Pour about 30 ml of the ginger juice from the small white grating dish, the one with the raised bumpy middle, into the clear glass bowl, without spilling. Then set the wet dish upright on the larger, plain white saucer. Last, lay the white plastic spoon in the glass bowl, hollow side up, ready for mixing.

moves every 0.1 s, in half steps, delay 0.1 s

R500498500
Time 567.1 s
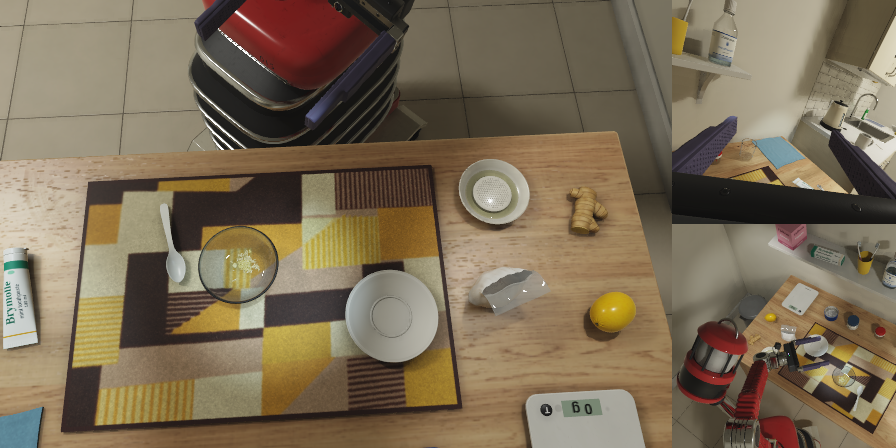C571 R479607326436507424424482563128

R502502501502498499500
R509508502504496501500
R518518503509492502500
R526530503516486504500
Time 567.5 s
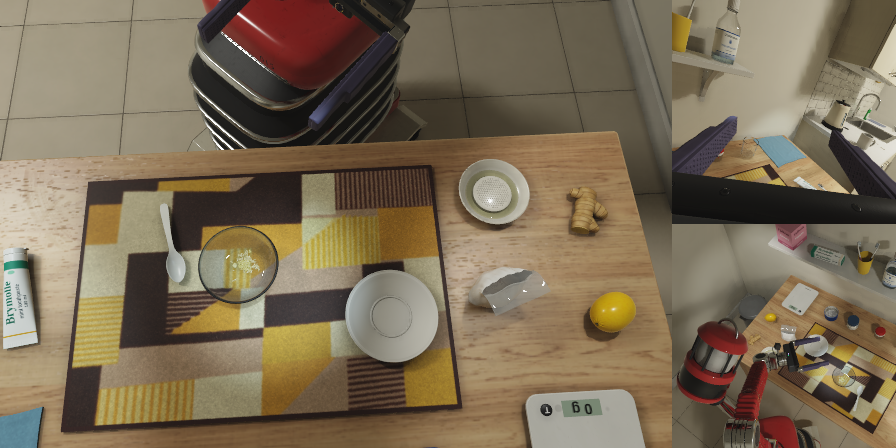C571 R480608326437508423423481561128

R535544504522482504500
R539552505526478503500
R544556506528474502500
R544556506528472502500
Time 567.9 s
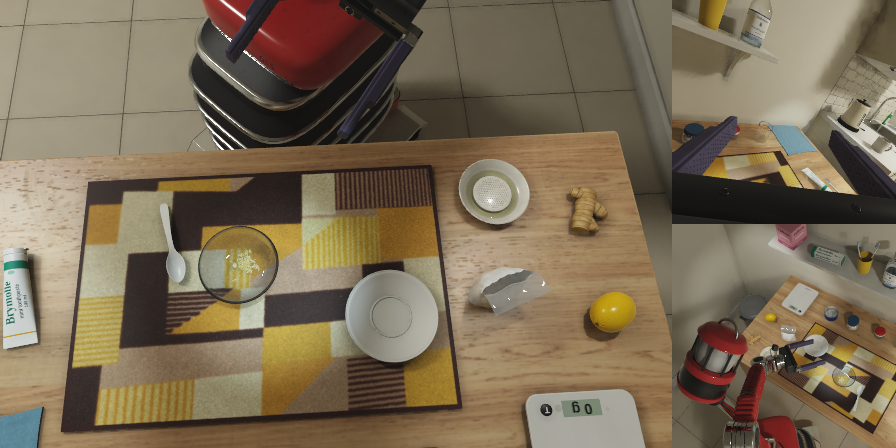C571 R487618327447519417417470547128

R544556508528472502500
R544554506528472502500
R544554508528470502500
R542552506526470503500
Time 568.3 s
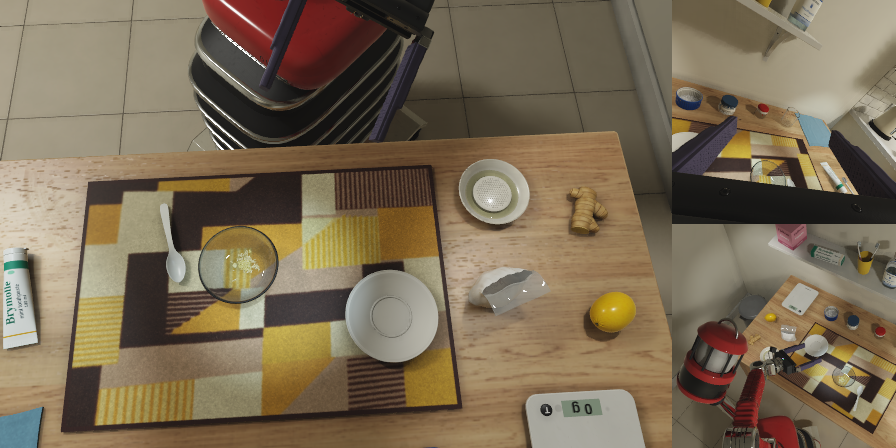C571 R496630328463534413411462523128

R542552508526470503500
R542552508525470501500
R543552510525468501500
R543552510523468501500
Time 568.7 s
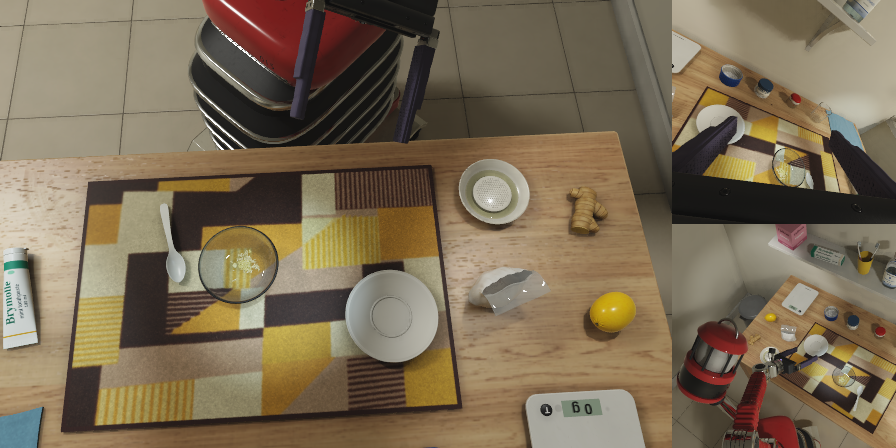C571 R505641329480548415409458497128

R543550510523466499500
R543552510523466499500
R541550511520466498500
R543552512520466498500
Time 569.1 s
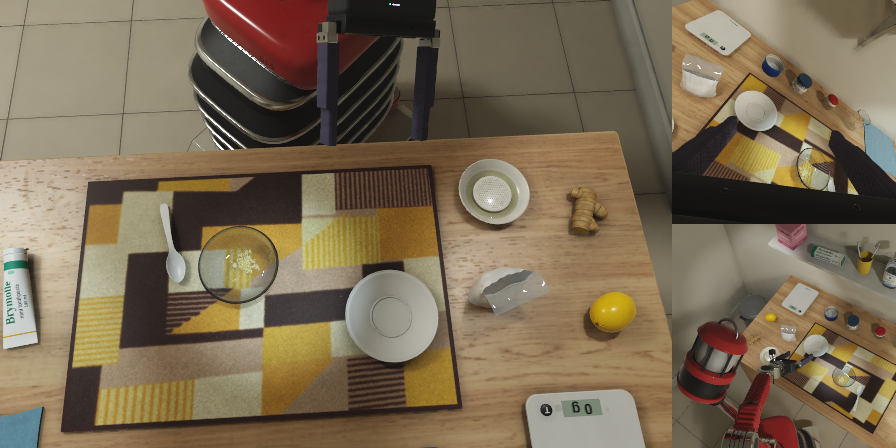C571 R514652331499561421414460470128

R544552514518466497500
R545550511517464495500
R546552513517464493500
R548550513514464492500
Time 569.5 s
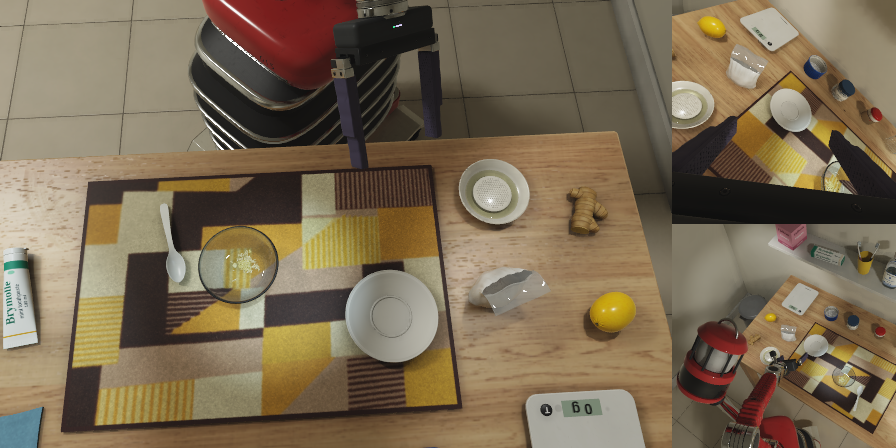C571 R522663334519570431423467446128

R548554515514464492500
R548554515514464490500
R549556516513464488500
R549554516510466484500
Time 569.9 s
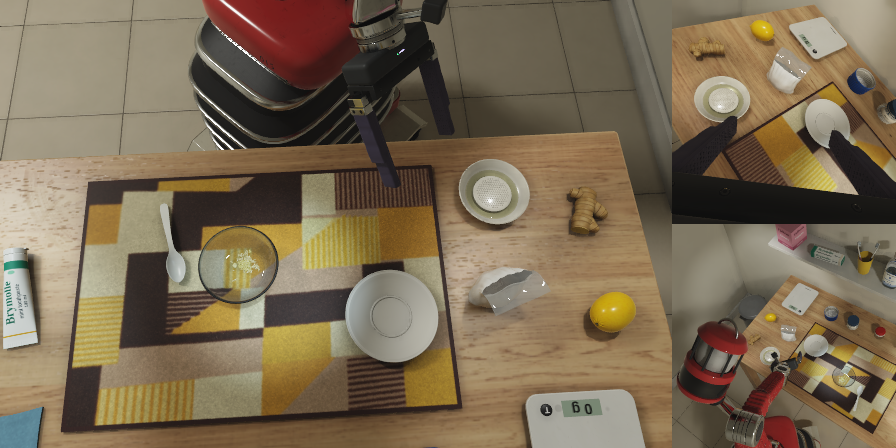C571 R532674337539574445437477425128

R551556516509466483500
R555558515509468481500
R558562518508468479500
R558566520508468477500
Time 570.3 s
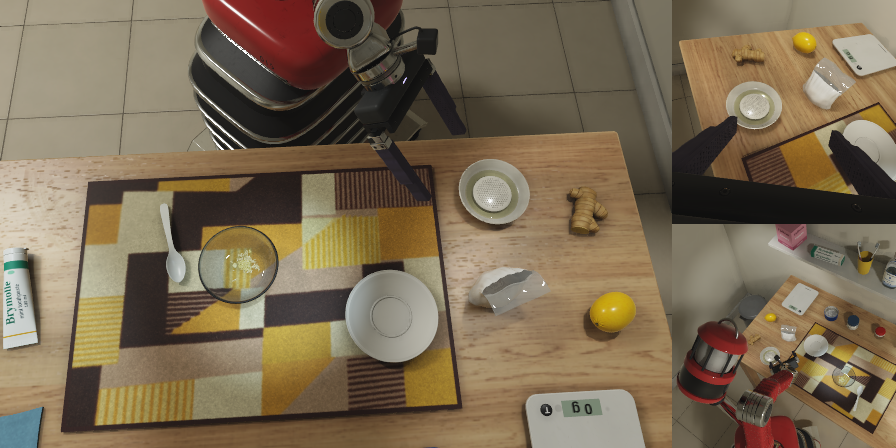C571 R541684339556572459452487413128

R558564518508472477500
R555562517506476479500
R544548514504482486500
R528532510503488491500
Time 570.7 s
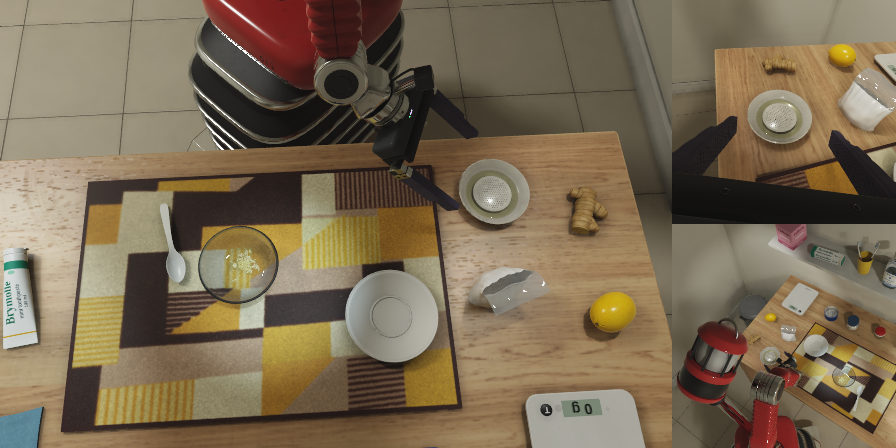C571 R554700343574563477471498404128

R514514504
R505506503501498498500
hold
hold
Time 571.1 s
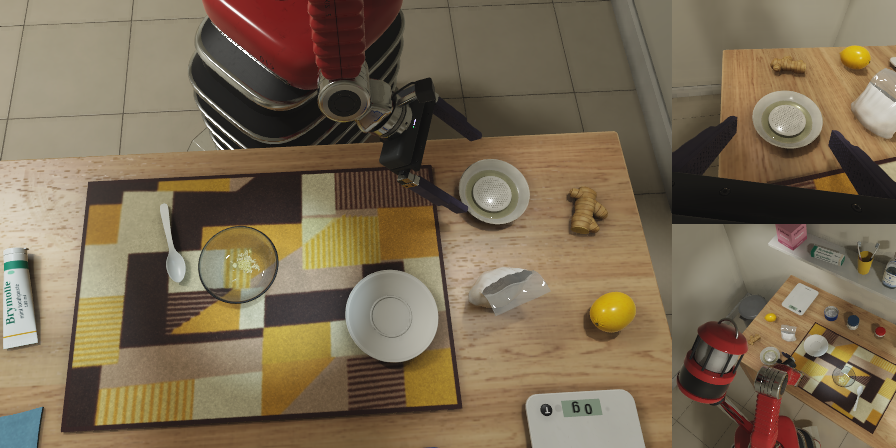C571 R557703344576561480475500403128

hold
hold
R500496500
R500494500
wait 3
R509500495
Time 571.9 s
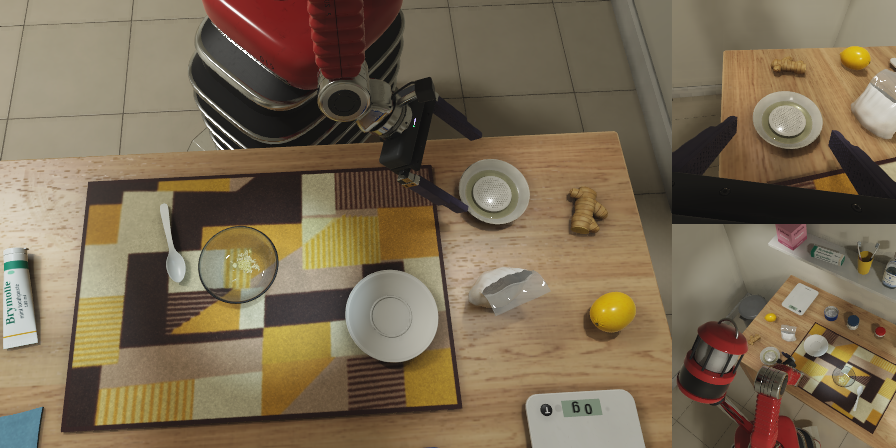C571 R557703344576561480475500403128

R522504489
R537514483498498501500
R544522480
R543526483
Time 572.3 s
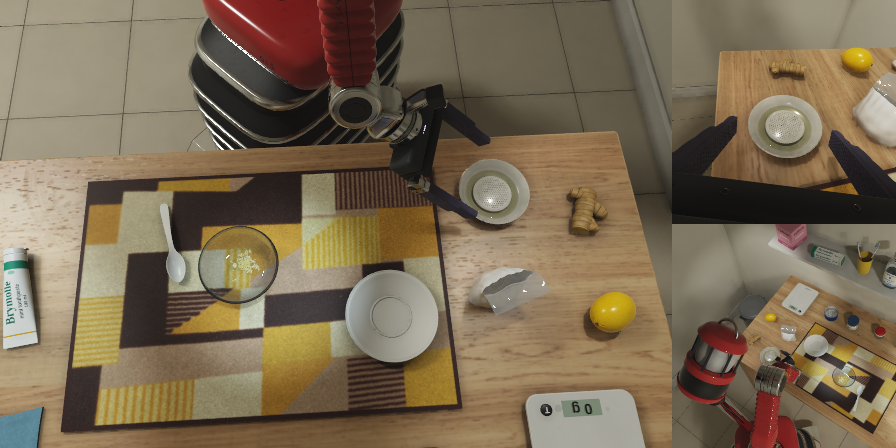C571 R561704342577561481475500403128

R536526489
R529520491
R525516494
R521508494
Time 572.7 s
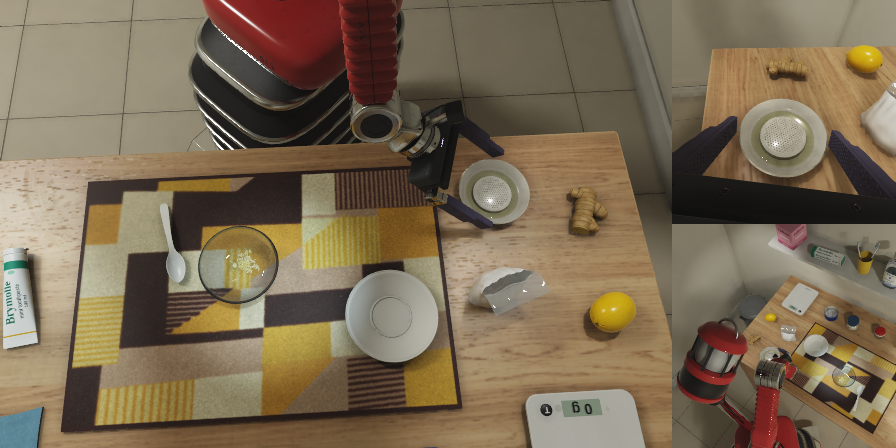C571 R569710339577561481476500403128

R516506497
R510500497
hold
hold
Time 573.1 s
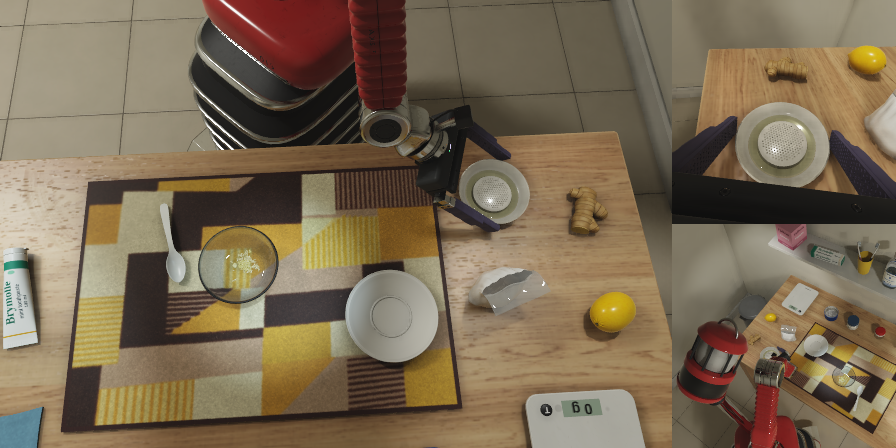C571 R572712338577561481476500403128

R500496500499500498460
R500496500499500498460
R498498501500500500460
hold
hold
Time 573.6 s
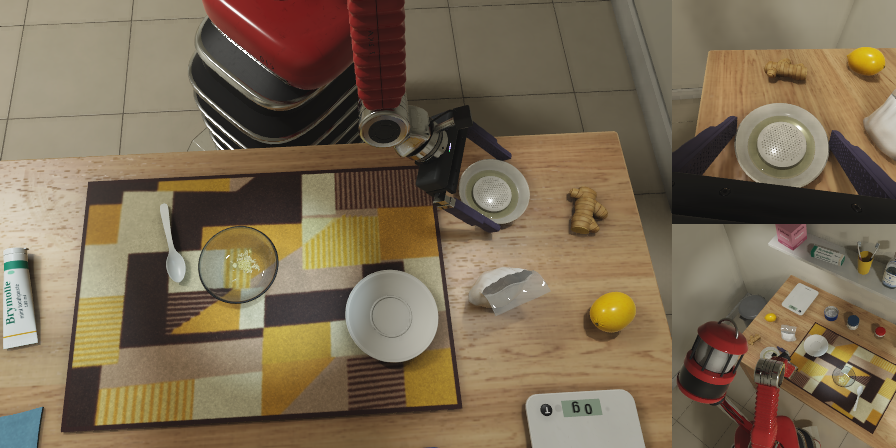C571 R572711338577561480476500403128

R500498500500500500490
R500498500500500500490
R500498500500500500490
hold
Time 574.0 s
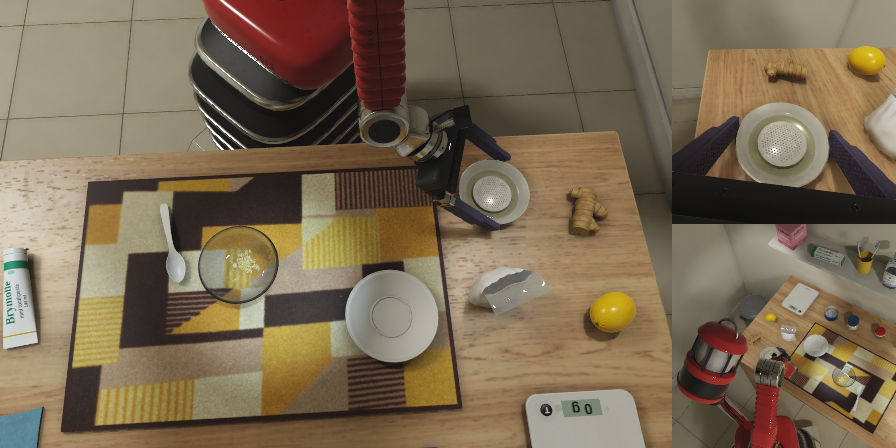C571 R572711338577561481476500403123

hold
hold
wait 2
R500488500
R500478500
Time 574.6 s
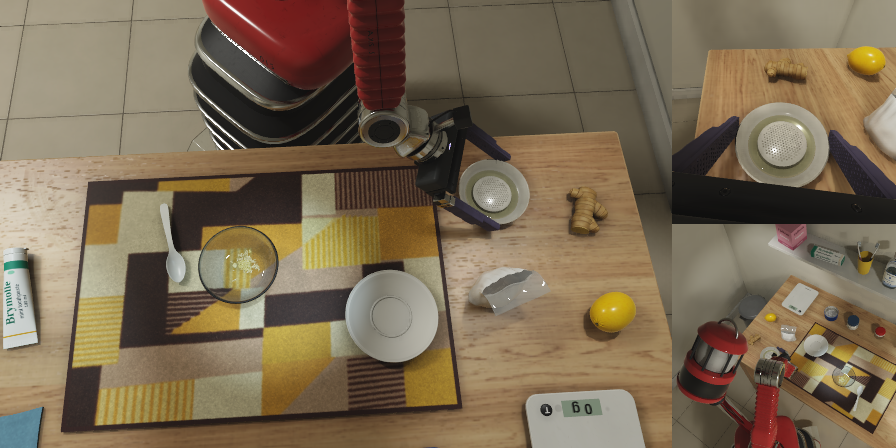C571 R572711338577561481476500403123

R502456499
R499442498
R488430493500504500500
R473430487500506500500
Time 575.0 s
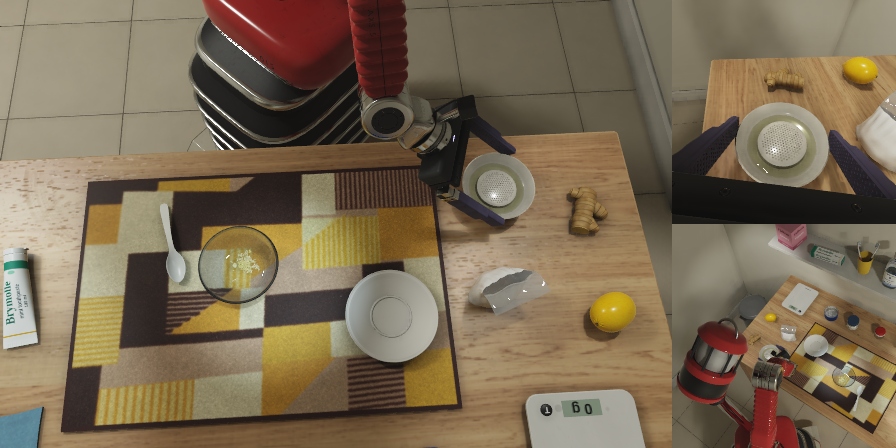C571 R572703338577561480475500403123

R454442479500512500500
R437460471499516498500
R417478460499520498500
R403490454500524500500
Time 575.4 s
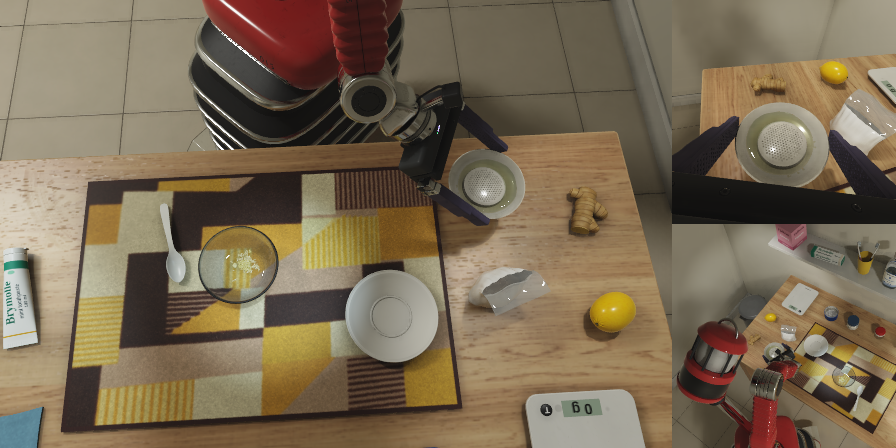C571 R561694334575561474467500406123

R395494450500526500500
R392496453500526500500
R387496459500526500500
R387496465501528502500
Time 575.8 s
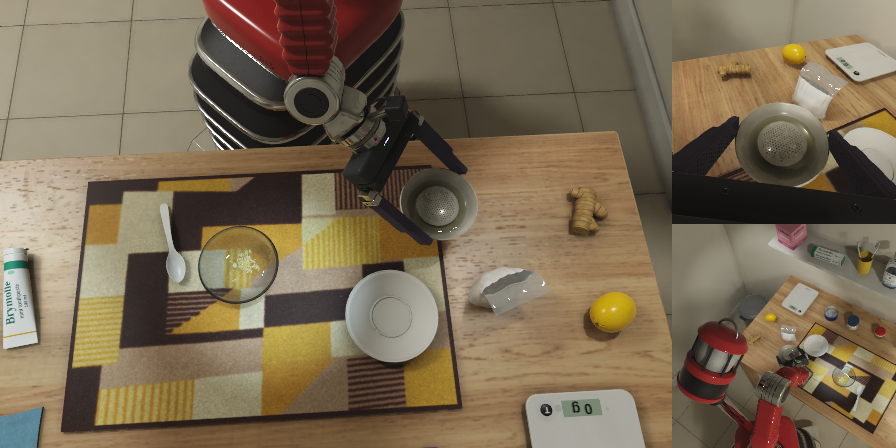C571 R543693325570561463453500412123

R385496472499526502500
R384496477498526501500
R382496477500526500500
R383496481502526499500
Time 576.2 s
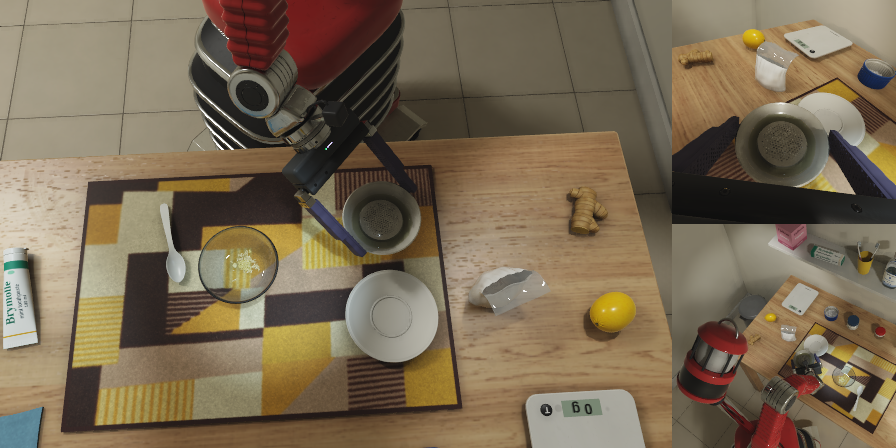C571 R517693318561560449436500423123

R383498485502524501500
R382498490503524503500
R382498496507526504500
R381498501509526503500
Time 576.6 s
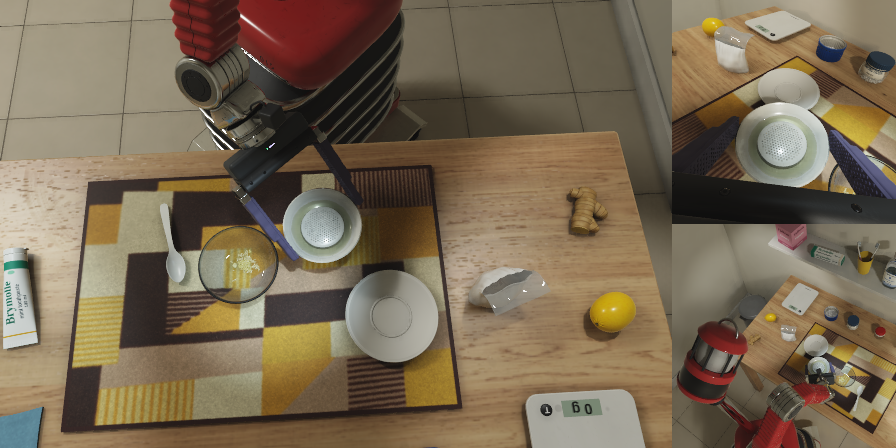C571 R493693316552562441424501435123

R385498506512526505500
R392498508514524504500
R407498510514520504500
R425498508511516503500
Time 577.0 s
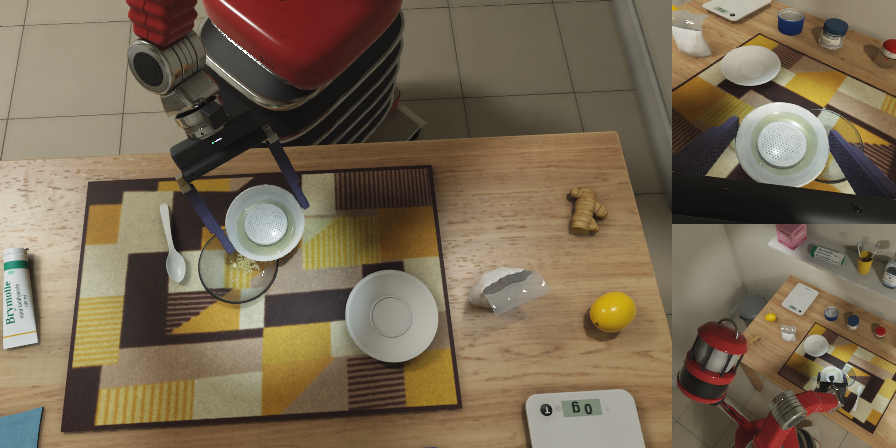C571 R470694317540568439414504449123

R449496505507512502500
R470496503503508503500
R486496502
hold
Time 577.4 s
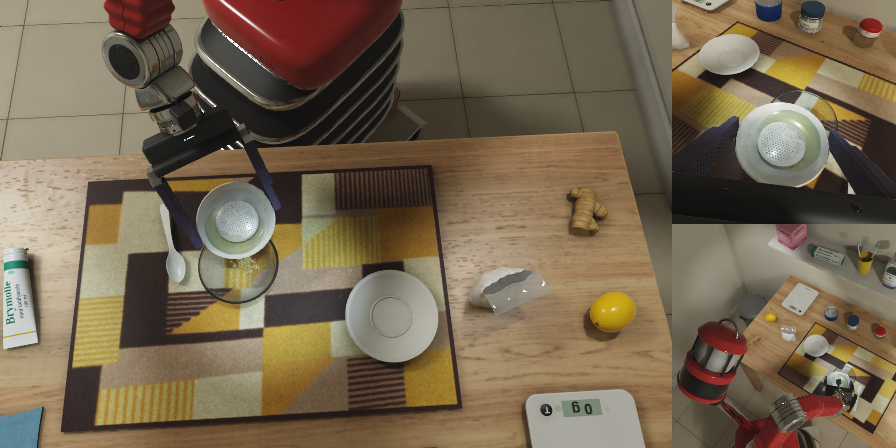C571 R461694318534572439411505455123

hold
hold
hold
R500496500508502498500
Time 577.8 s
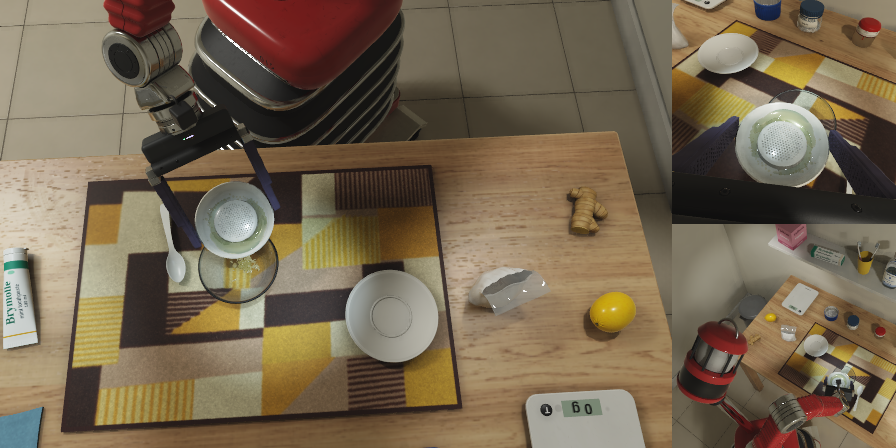C571 R461694318534572439411504455123

R498496499514502498500
R497496497517502501500
R498498499518500503500
R498496499520500502500
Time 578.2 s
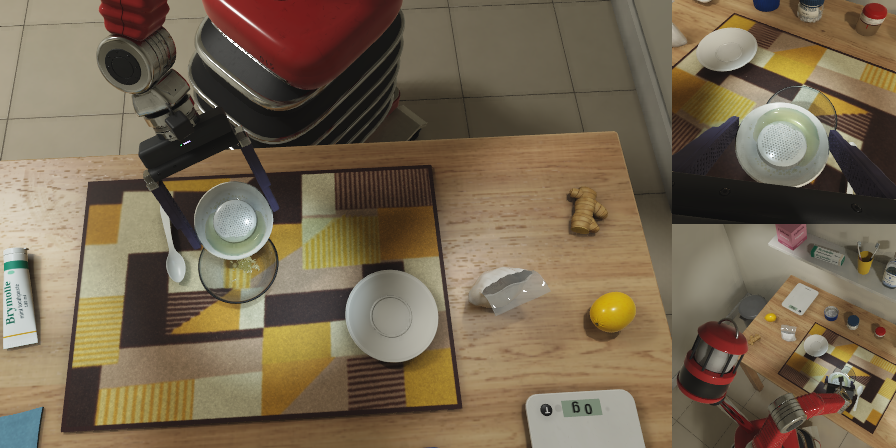C571 R460694317533577446410509457123

R495496497520500502500
R499496496520500502500
R501494498520500502500
R501494498517500501500
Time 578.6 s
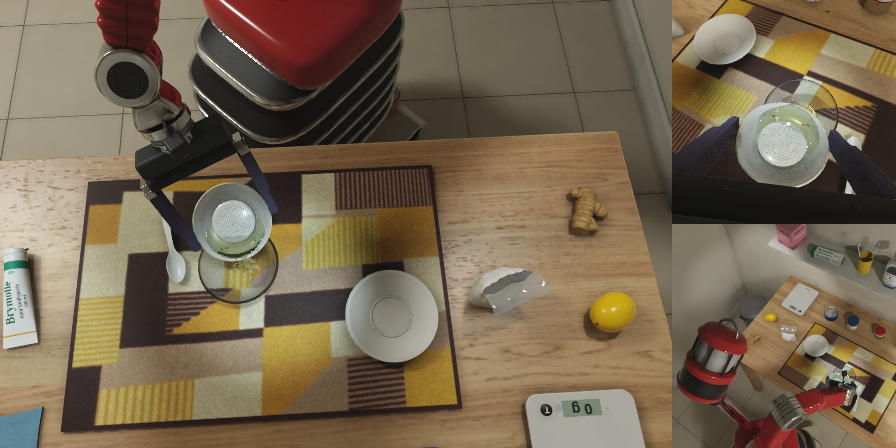C571 R460694317532584457410513458123

R499494498515500502500
R499494498513500502500
R499494498511500501500
R499496498509500502500
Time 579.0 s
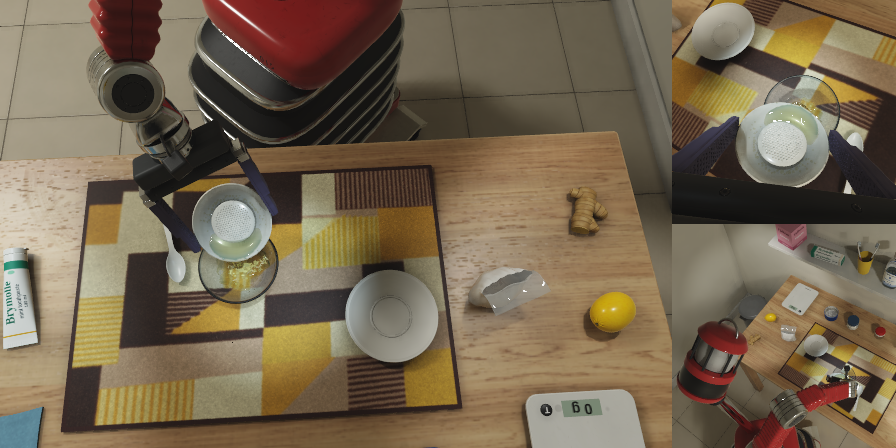C571 R460694317531589466410516460123

R500496500506500500500
hold
hold
hold
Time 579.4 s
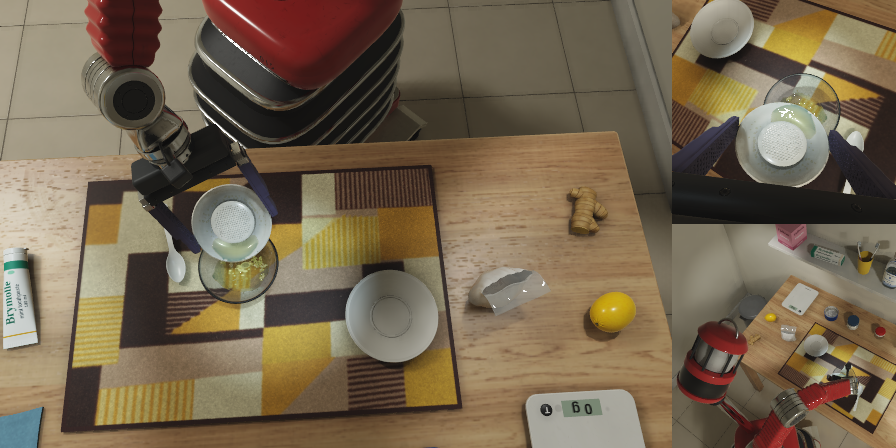C571 R460694316531590470410518460123

hold
hold
hold
R500496500498500499500
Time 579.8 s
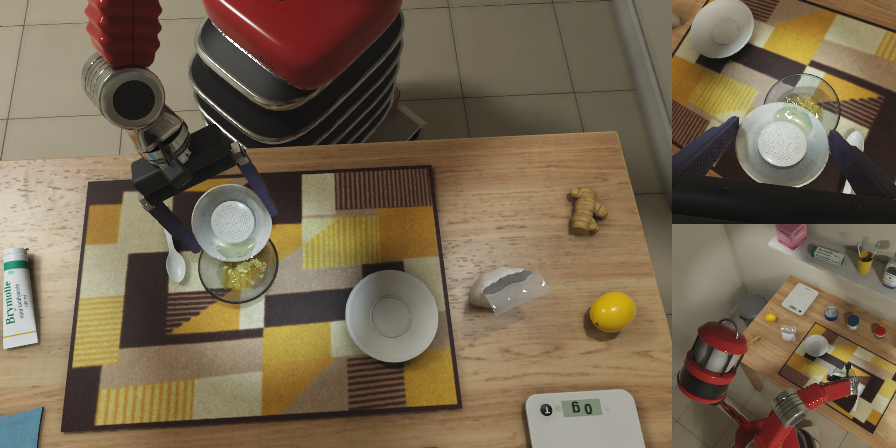C571 R460694316531590470410518461123

R500494500494500500500
R501494502485500498500
R503492503479500498500
R507492502472500496500
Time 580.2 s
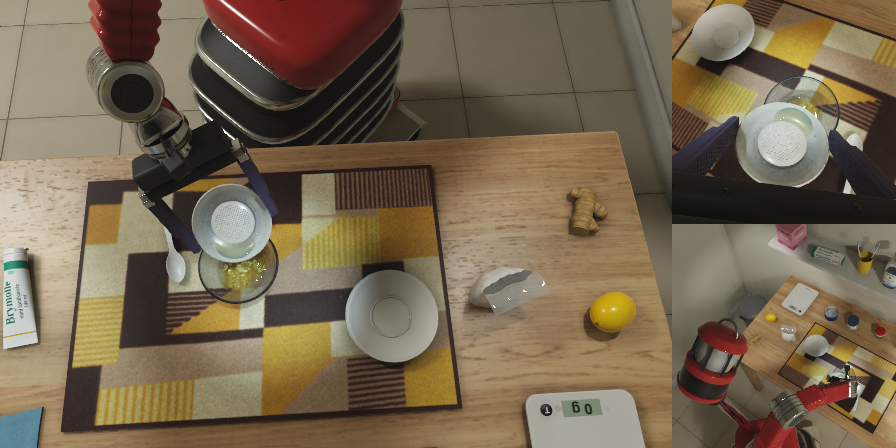C571 R460694316532588463410516459123

R514492498470498497500
R525492494470498497500
R540494488474496497500
R561494475479494498500
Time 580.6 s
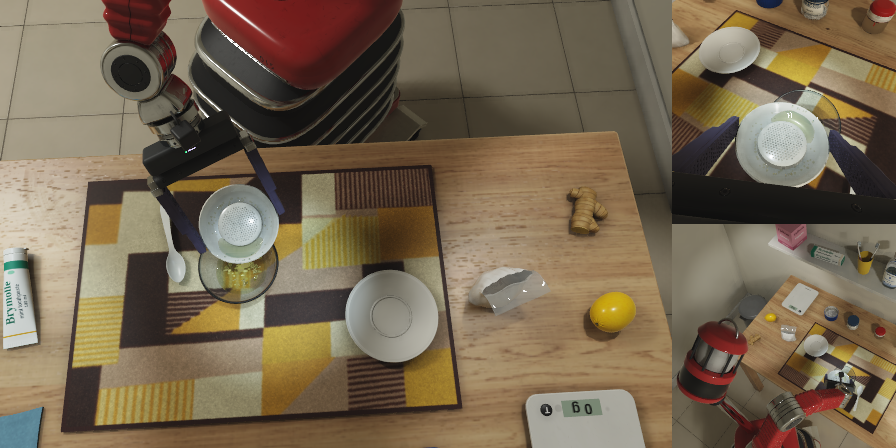C571 R463693316534579449411510456123

R581498465482492497500
R598500458484492496500
R606500455487490498500
R607502453489490497500
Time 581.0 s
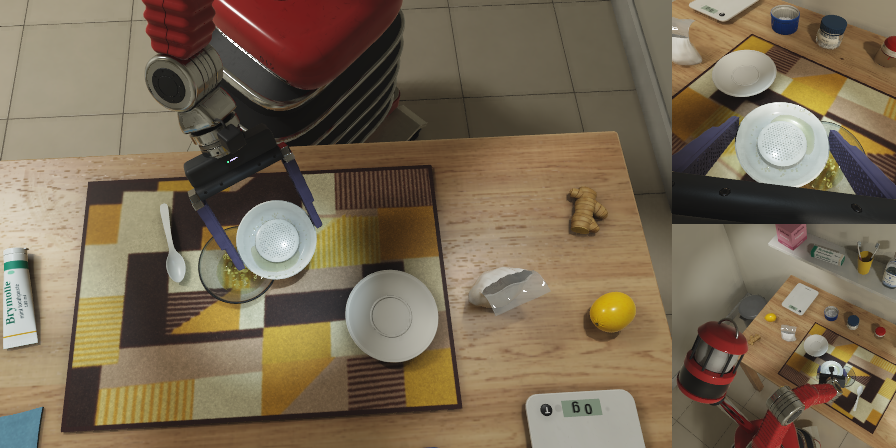C571 R480693308538570440413505451123

R607506453489490497500
R607512453488490495500
R604516456489490497500
R592518459489490497500
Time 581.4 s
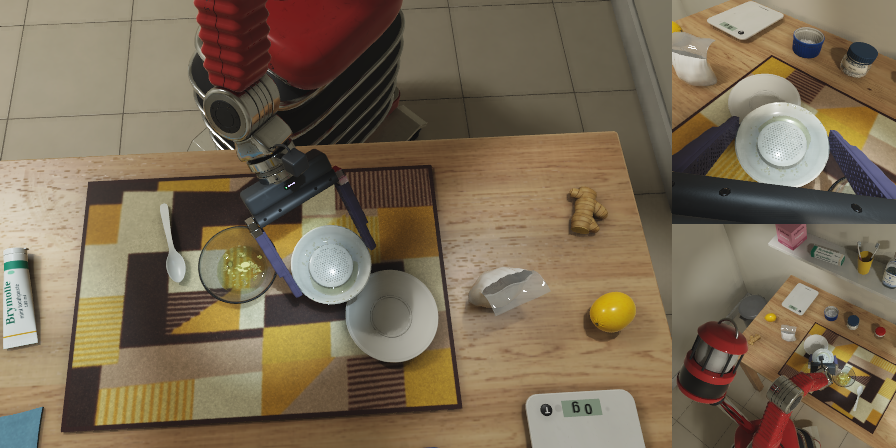C571 R501696299543565438417502445123

R578518468491492497500
R554514477
R533508486496498499500
R517500493498498499500
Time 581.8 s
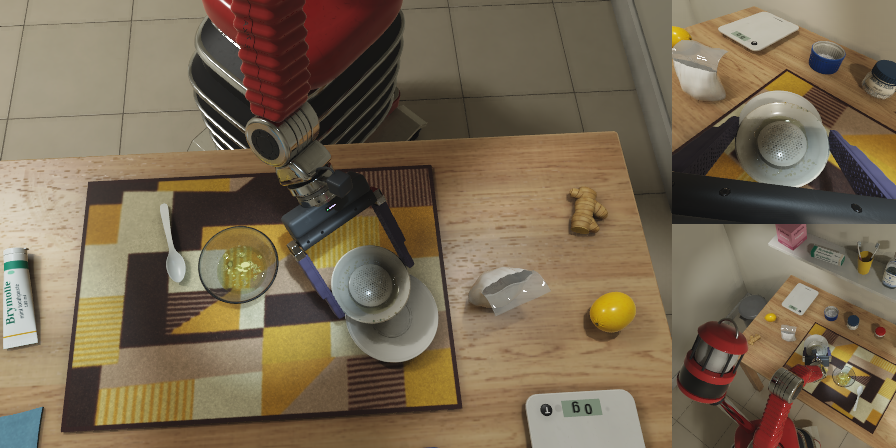C571 R515700293546562436419500441123

hold
hold
hold
hold
